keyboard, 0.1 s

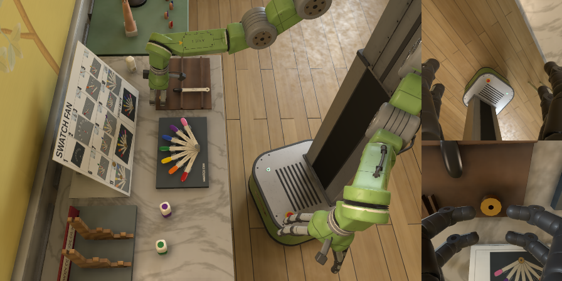R -176 1074 820, -14 99 0, 3 0 -100, 33, tips 18 -24 131, 18 25 131, -18 25 131, -18 -24 131. L 255 884 234, -16 99 -4, -83 -12 55, 126, tips 18 74 147, 18 -74 147, -18 -74 147, -18 74 147. Base. Camera 1898, 1 86 51, 100 -2 0

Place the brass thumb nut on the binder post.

R> f5 l2
